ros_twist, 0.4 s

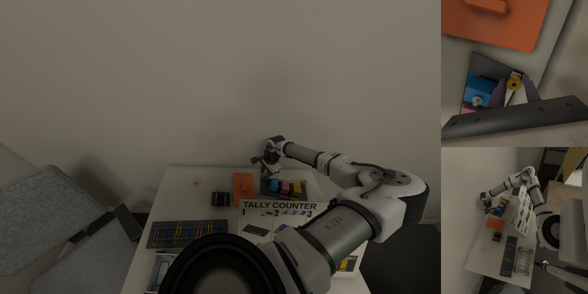R 706 -224 39, 0 0 -100, 91 41 0, 34. Base. Camera 251 2 695, 71 2 -71, 2 -100 0

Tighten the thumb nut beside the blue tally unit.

twist: {linear: {x: -0.001, y: -0.001, z: 0.000}, angular: {x: 0.00, y: 0.00, z: 1.74}}
gripper: {position: 0.034}
cmd_vel: {linear: {x: 0.000, y: 0.000}, angular: {z: 0.000}}
